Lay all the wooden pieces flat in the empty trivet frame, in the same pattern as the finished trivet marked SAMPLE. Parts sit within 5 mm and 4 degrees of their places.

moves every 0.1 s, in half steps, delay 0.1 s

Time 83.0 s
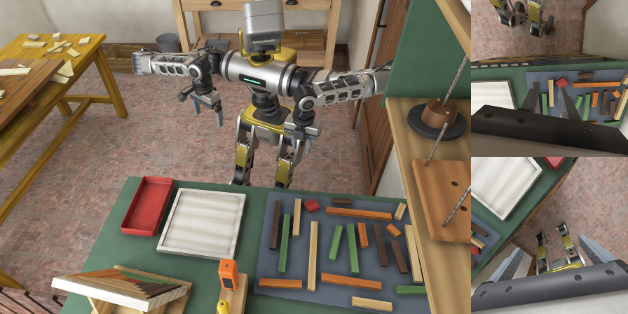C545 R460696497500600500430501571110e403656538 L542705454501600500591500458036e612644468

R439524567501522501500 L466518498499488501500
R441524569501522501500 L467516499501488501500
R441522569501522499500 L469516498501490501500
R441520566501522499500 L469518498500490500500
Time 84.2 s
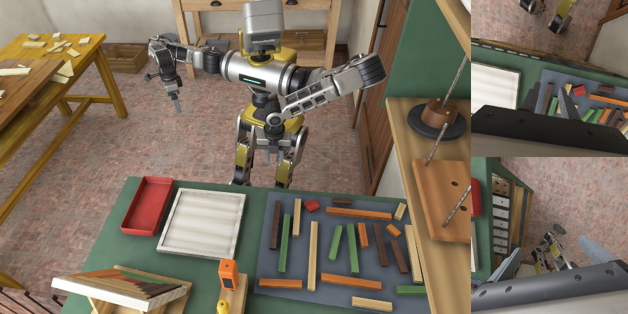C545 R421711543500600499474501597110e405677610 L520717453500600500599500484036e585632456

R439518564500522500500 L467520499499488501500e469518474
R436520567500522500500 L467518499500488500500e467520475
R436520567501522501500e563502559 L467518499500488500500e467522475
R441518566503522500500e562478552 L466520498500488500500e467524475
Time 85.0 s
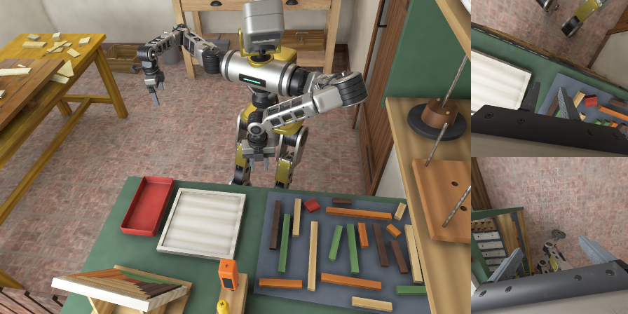C545 R399718567500600500503500600110e427677632 L507724453500600500600500499036e573639448

R499500501 L499500499
hold
hold
hold
B499500500
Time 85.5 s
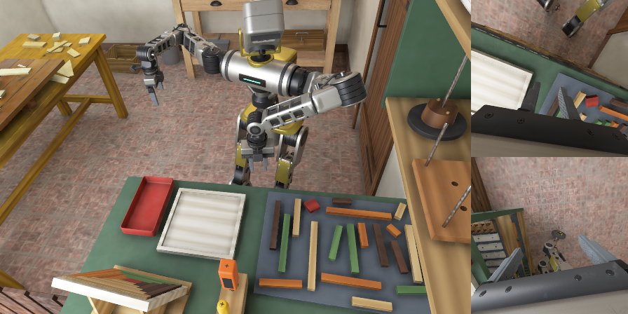C545 R399718567500600500503500600110e427677632 L507724453500600500600500498036e573639448

B490500500
L501500501500498500500 B475500500
B460500500
L502496506500500500500 B451500499
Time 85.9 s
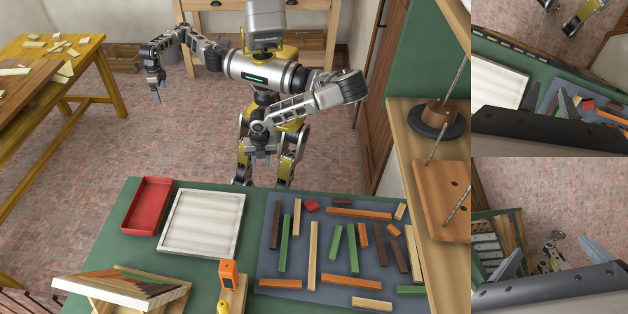C545 R404718575500600501503499600110e432677640 L512724461500600500600500499036e578639456

B448500499
B452500500
B463500500
B477500500
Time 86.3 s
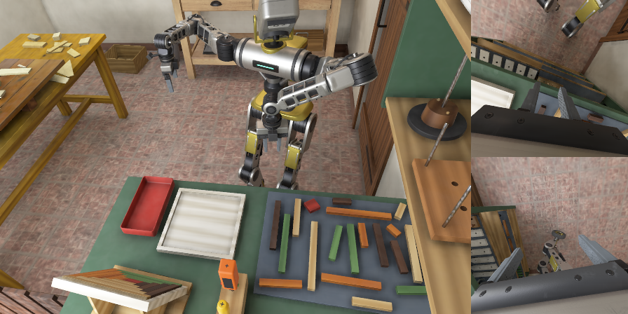C545 R415718594500600500503500600110e444677658 L523724480500600500600500499036e588639474

hold
hold
B500500500
L501500499
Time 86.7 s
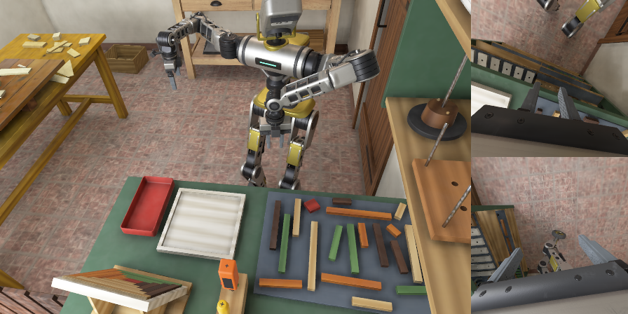C545 R416718595500600500503500600110e445677660 L524724481500600500600500499036e590639476

L506496498497498500500
L511496488497496500500
L515494478497494500500
L523490474494492500500e521490511
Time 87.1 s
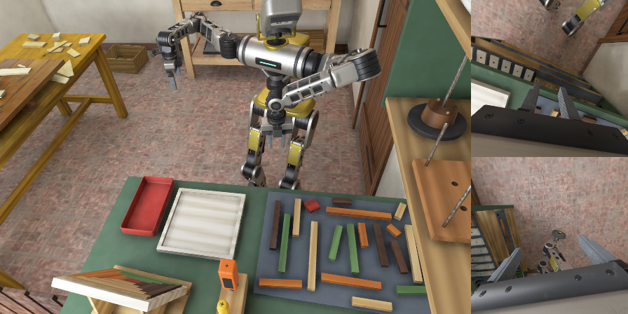C545 R416718596500600500503500600110e445677660 L527723478500600498600500502036e592639477

L529486469493490498500e522484515
L535482464492488497500e530488516
L544482459490486498500e539490519
L549480456492484499500e544490522
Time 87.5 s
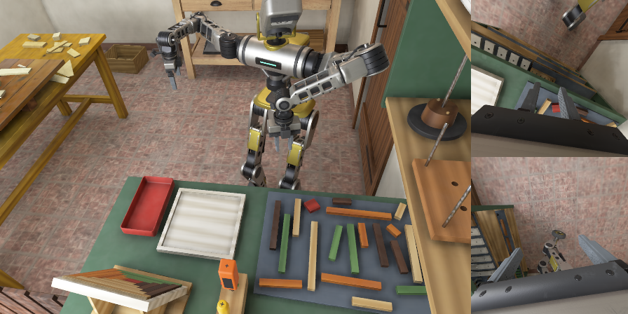C545 R416718596500600500503500600110e445677660 L535719471502600492599499511036e599636481

L554478458492482499500e547492525
L559476458492480499500e549496528
L565478461492480499500e555500532
L569480466493480501500e556504533
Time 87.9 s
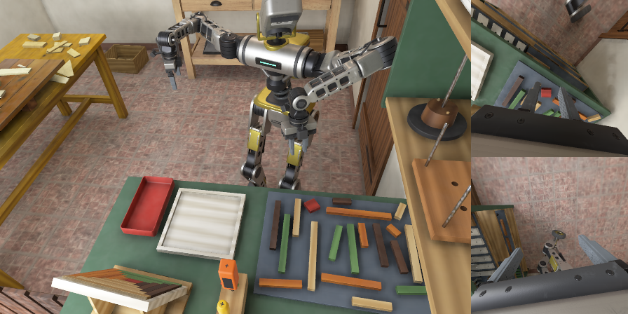C545 R416718596500600500503500600110e445677660 L548714461503599486597501526036e611635487

L570482470496478501500e557510535
L569486476497478503500e559516533
L568492483498480504500e559524533
L563500490501480507500e558530532
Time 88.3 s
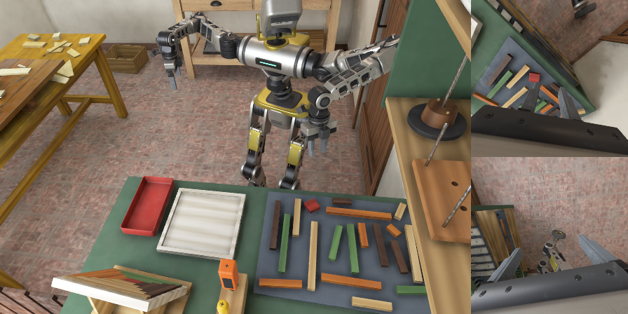C545 R416718596500600500503500600110e445677660 L563711456502599485591504541036e625639495

L557506495504482507500e552538529
L550512499505486509500e548544524
L539520505506488510500e544552522
L526524509506490510500e537556515
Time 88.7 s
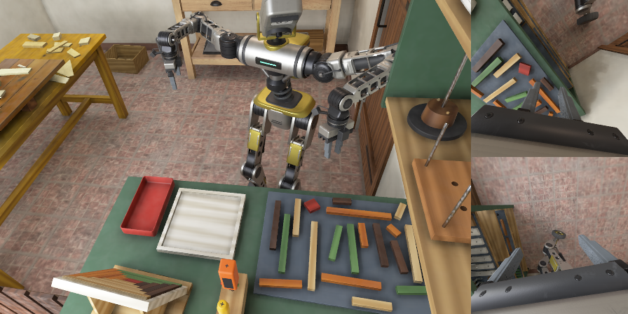C545 R416718596500600500503500600110e445677660 L574714456496599489585510551036e636650501

L516528512509494510500e529560509
L503530516512500511500e523562501
L492532518511504509500e516566494
L481530517509506510500e506564489
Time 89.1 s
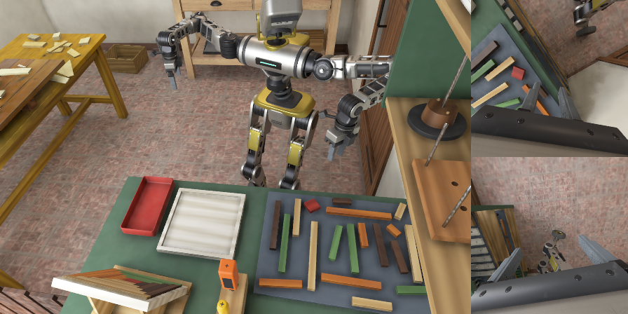C545 R416718596500600500503500600110e445677660 L575721459488599496584512553036e642664501

L471530518509510510500e500562482
L465526518509514508500e492560475
L456522517508518506500
L455520519507520505500e479548468
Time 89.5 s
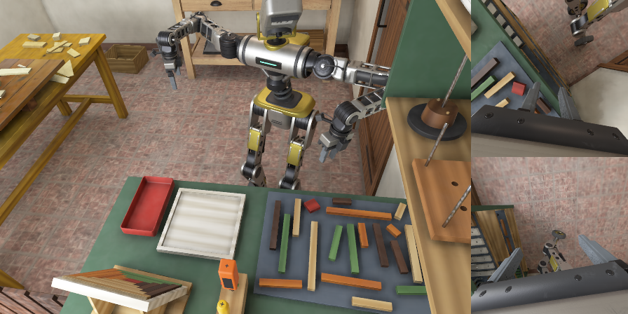C545 R416718596500600500503500600110e445677660 L567727463481598505588515545036e640677496

L454514517503520503500e474540464
L454510517501522501500e470528463
L452506516499524499500e465518461
L457502514497522497500e464512462
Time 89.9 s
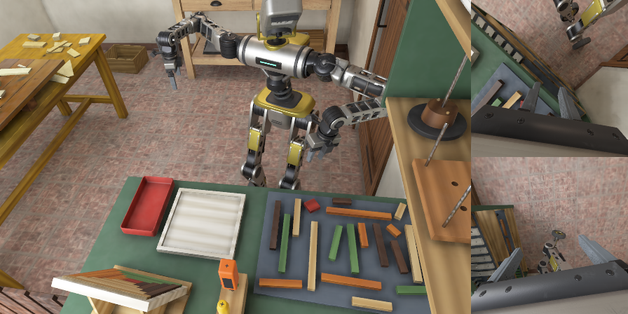C545 R416718596500600500503500600110e445677660 L557729467482598509594515530036e633684488

L461500513499522496500e462506464
L464498511496522496500e462500467
L468496509493522493500e464496468
L473496508493520493500e463492471
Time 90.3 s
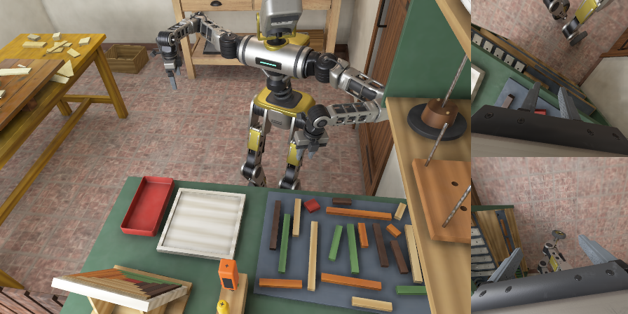C545 R416718596500600500503500600110e445677660 L549729469488599509599511513036e625684480

L478494506493518493500e469490477
L481494503493516493500e470486478
L484496503493514493500e473486481
L489494502493512493500e478486485
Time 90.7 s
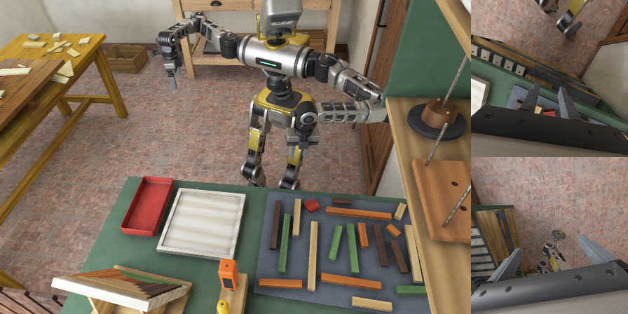C545 R416718596500600500503500600110e445677660 L544728470495600505600505499036e618681475

L490494501493510495500e482486489
L493494501495508494500e486490491
L496496498496506496500e488490492
L496498498497504497500
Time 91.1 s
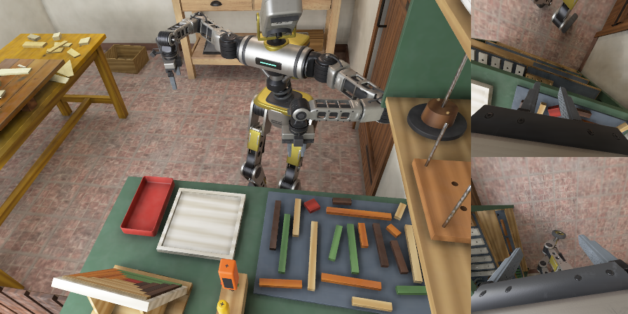C545 R416718596500600500503500600110e445677660 L543726470499600501600501493036e615679473

hold
hold
hold
B501500505
